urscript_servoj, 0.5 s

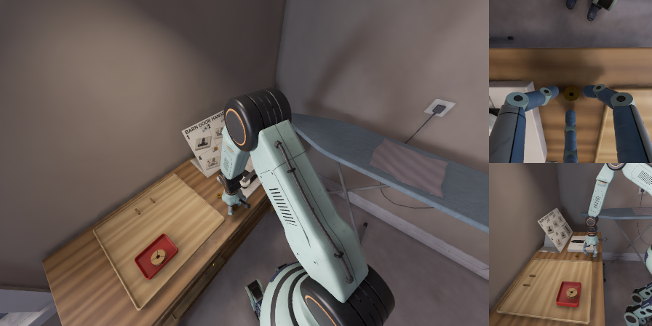R joints -9 41 116 -5 16 -71, 407 71 34, 0 0 -100, 9 100 0, 45, tips 0 -30 147, 26 15 146, -26 15 146. Torso joints 282. Base. Camera 43 177 790, 60 -27 -75, -42 -91 0
servoj([-0.1590, 0.7189, 2.0205, -0.0788, 0.2710, -1.2461])
rq_move(175)
set_thumb([0.000, -0.030, 0.147])
set_index([0.026, 0.015, 0.146])
set_middle([-0.026, 0.015, 0.146])
set_torso([0.282])
set_base([0.000, 0.000, 0.0000])

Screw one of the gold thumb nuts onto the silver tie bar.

servoj([-0.1612, 0.7350, 2.0222, -0.0864, 0.2521, -1.2362])
